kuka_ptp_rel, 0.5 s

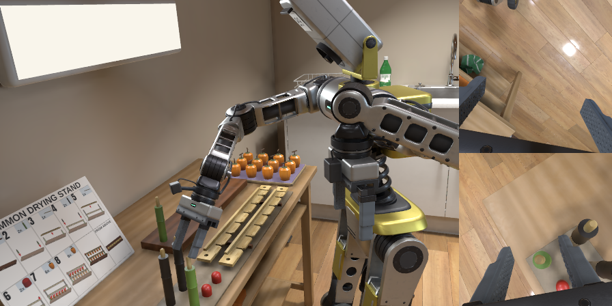R joints 82 -5 -98 66 -119 53 44, 541 162 971, 45 35 -82, 62 -79 0, 52. L joints 106 107 -77 134 -73 113 -151, 220 400 1131, 0 0 -100, 0 100 0, 110. Torso joints 483. Base. Camera 477 1035 1489, -7 -95 -31, -99 10 -9

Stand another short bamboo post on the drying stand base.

R: PTP_REL {A1 -4.11, A2 -1.52, A3 -3.47, A4 -4.14, A5 -2.48, A6 -4.80, A7 0.65}
L: PTP_REL {A1 -0.21, A2 0.35, A3 -0.47, A4 0.32, A5 -0.46, A6 -0.56, A7 -0.19}
SET_torso({t1 3.2})
